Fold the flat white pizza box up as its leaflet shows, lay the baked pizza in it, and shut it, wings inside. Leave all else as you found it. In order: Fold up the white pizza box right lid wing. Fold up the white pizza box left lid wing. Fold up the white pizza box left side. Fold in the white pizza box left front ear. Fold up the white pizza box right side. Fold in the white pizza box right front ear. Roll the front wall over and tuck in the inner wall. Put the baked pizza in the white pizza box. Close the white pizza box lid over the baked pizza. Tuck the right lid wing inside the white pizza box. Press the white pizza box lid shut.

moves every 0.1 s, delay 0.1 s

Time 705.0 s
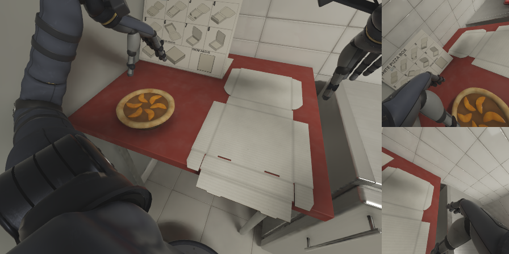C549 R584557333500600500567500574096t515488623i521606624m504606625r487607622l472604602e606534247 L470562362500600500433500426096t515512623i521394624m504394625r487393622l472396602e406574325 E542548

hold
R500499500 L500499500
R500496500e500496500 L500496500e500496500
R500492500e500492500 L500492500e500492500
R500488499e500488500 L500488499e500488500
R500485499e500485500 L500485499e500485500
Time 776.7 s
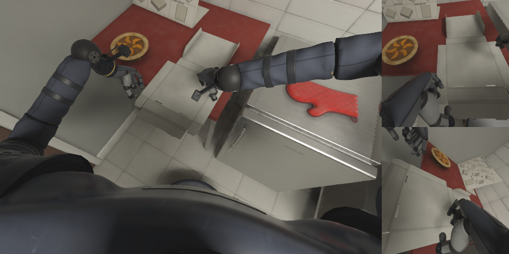C566 R514641353510599509444498583028t516517607i516577607m506544574r490540566l479539559e587550304 L449639348536581453485456412028t516483607i516423607m506456574r490460566l478461559e395604277 E511566

R477520542503477496500e468523509 L481538521495491491500
R477520538503479496500e465523507 L485538511500488496500
R479522532503483497500e464528505 L491525503501491499500
R482525526503487498500e468534500 L496509500
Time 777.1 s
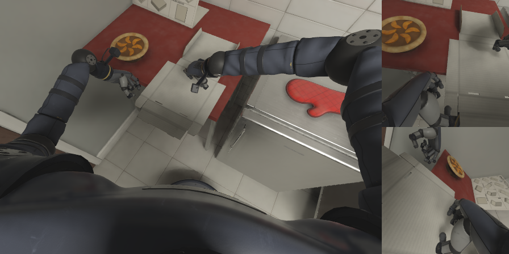C566 R506649367512598514423500564028t516517607i516577607m506544574r490540566l479539559e577558306 L444653354549574455491453412028t516483607i516423607m506456574r490460566l478461559e399607277 E511566

R487527516e476533496
R493526508501497500500e483529494 L501500500
R497523503e490527493
R499519501e494524493
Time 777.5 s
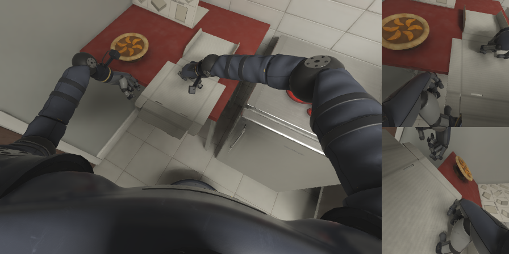C566 R501659374512598517418500557028t516517607i516576606m506544574r490540566l479539559e565572305 L443654355550575456492453412028t516483607i516423607m506456574r490460566l478461559e399608276 E511566

R501518499e496518494
hold
Ri500501502
hold
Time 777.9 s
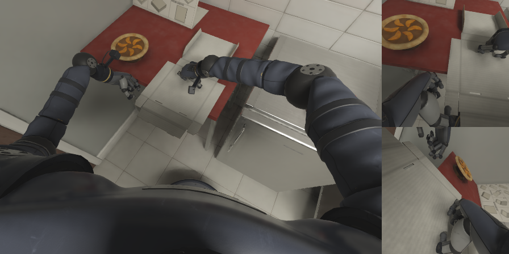C566 R501660375512598518418500557027t516518606i516576606m506544574r490540566l479539559e565575306 L443654355549575456492454412028t516483607i516423607m506456574r490460566l478461559e399608277 E511566

hold
Rt501499501i500501503
L499502505
R500518499t501498501i499502503 L499503506
Ri499502503 L500503507
hold
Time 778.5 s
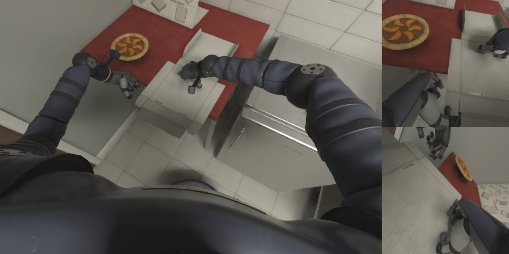C566 R501659376512598518418499557028t516517606i516576607m506544574r490540566l479539559e565575306 L443654356549575456492454412028t516483607i516423607m506456574r490460566l478461559e399608278 E511566

hold
Ri499503504
Ri499504504
R501519499 L500508503
R501521499i499505503 L502518501
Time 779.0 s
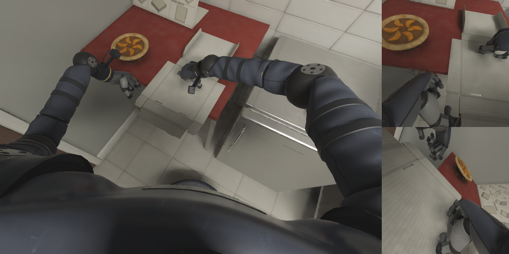C566 R501659376511598518418499557028t516517607i516575607m506544574r490540566l479539559e565575306 L443654356549575456492454412028t516483607i516423607m506456574r490460566l478461559e399608278 E511566

R501522499e496515495 L507522498
Ri499506503 L515516496
Rt502499500 L517503497499503500500
Ri499506504 L510489503499509501500
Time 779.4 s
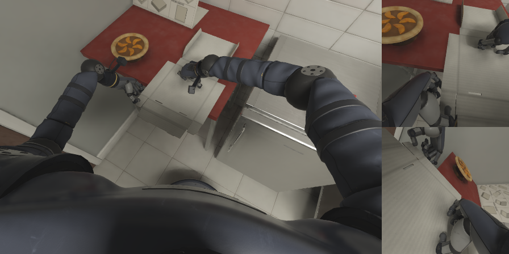C566 R501659376511598518418499557028t516517607i516575607m506544574r490540566l479539559e565576306 L448659353549575455491453412028t516483607i516423607m506456574r490460566l478461559e402610277 E511566

Ri499507504 L506479508498516503500
Rt502499501 L510478510498521505500
L515478509499523507500i501503499
R501522498i499508504 L518482505500524508500i501504498
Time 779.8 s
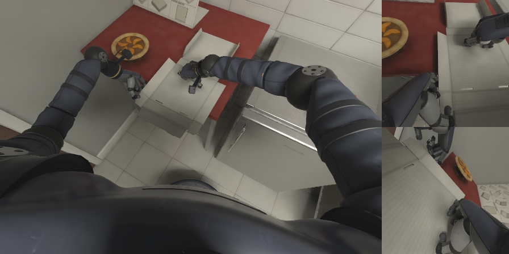C566 R501659376512598518418499557028t516517607i516575607m506544574r490540566l479539559e566576306 L450652354529577443473449418030t516483607i515420609m506456574r490460566l478461559e404606287 E511566

L518486502502525510500i501505498
Ri499509504 L517492500506524511500
L517498497510520510500i501505497
L516505495514516508500i501505498
